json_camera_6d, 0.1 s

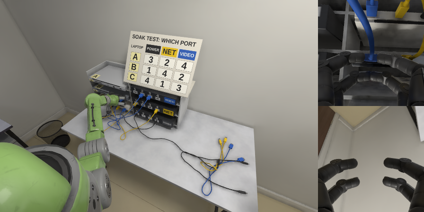R 588 222 412, 53 39 75, -50 -57 65, 40, tips 18 -28 131, 18 28 130, -18 28 131, -18 -28 131. L -256 -52 962, 37 -12 92, -91 -27 32, 14, tips 17 14 130, 18 -16 130, -18 -5 130, -18 5 130. Base. Head 25 41. Camera 1541, 0 -75 -66
{"right": {"position": [0.588, 0.222, 0.412], "rotation": [-0.683, 0.723, 0.108, -0.502, -0.571, 0.650], "gripper": 0.040, "thumb": [0.018, -0.028, 0.131], "index": [0.018, 0.028, 0.130], "middle": [-0.018, 0.028, 0.131], "ring": [-0.018, -0.028, 0.131]}, "left": {"position": [-0.256, -0.052, 0.962], "rotation": [-0.207, 0.956, 0.207, -0.907, -0.266, 0.325], "gripper": 0.014, "thumb": [0.017, 0.014, 0.130], "index": [0.018, -0.016, 0.130], "middle": [-0.018, -0.005, 0.130], "ring": [-0.018, 0.005, 0.130]}, "base": [0.000, 0.000, 0.000], "head": [0.434, 0.721]}

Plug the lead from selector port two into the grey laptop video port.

{"right": {"position": [0.589, 0.222, 0.414], "rotation": [-0.683, 0.722, 0.107, -0.502, -0.571, 0.650], "gripper": 0.040, "thumb": [0.018, -0.028, 0.131], "index": [0.018, 0.028, 0.130], "middle": [-0.018, 0.028, 0.131], "ring": [-0.018, -0.028, 0.130]}, "left": {"position": [-0.251, -0.059, 0.965], "rotation": [-0.206, 0.955, 0.215, -0.907, -0.269, 0.324], "gripper": 0.000, "thumb": [0.018, -0.005, 0.118], "index": [0.018, 0.013, 0.110], "middle": [-0.018, 0.021, 0.109], "ring": [-0.018, -0.021, 0.109]}, "base": [0.000, 0.000, 0.000], "head": [0.433, 0.722]}
